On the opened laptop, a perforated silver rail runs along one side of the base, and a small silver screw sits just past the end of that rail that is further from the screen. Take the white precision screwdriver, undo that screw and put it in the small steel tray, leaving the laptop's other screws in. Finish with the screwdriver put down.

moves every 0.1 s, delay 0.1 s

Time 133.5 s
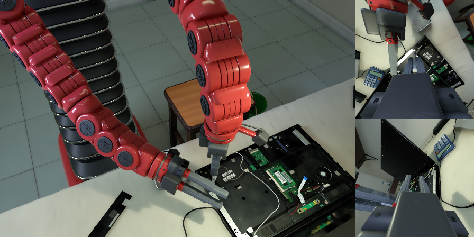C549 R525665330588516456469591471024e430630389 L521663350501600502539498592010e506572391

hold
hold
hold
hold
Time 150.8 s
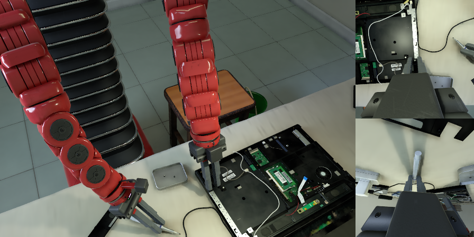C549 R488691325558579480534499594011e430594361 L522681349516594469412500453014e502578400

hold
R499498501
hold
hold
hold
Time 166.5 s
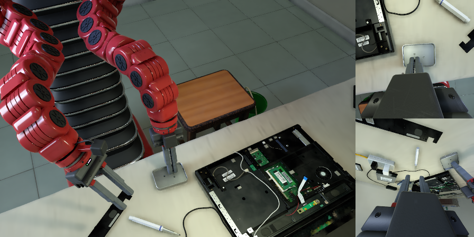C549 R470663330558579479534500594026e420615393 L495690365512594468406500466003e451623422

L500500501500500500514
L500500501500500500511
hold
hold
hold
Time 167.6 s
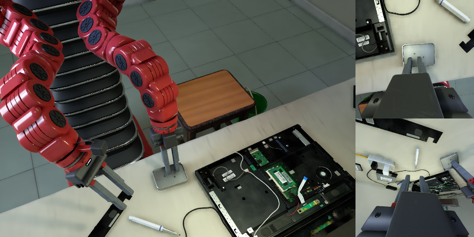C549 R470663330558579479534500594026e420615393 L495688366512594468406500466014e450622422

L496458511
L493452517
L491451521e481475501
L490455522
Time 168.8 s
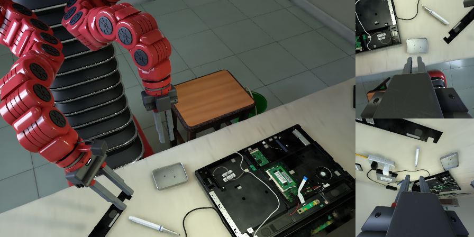C549 R470663330558579479534500594026e420615393 L491666375512594468406500466014e442611423

hold
hold
hold
hold
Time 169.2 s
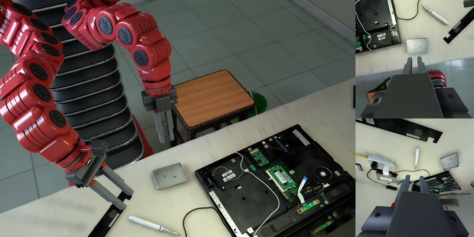C549 R470663330558579479534500594026e419615393 L491666375512594468406500466014e442611422

hold
hold
hold
hold
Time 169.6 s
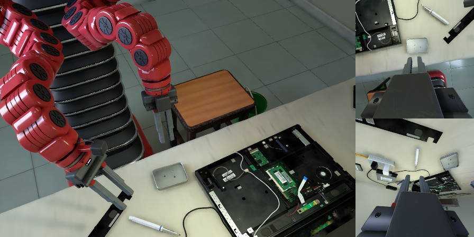C549 R470663330558579479534500594026e419615393 L491666375512594468406500466014e442611422

done
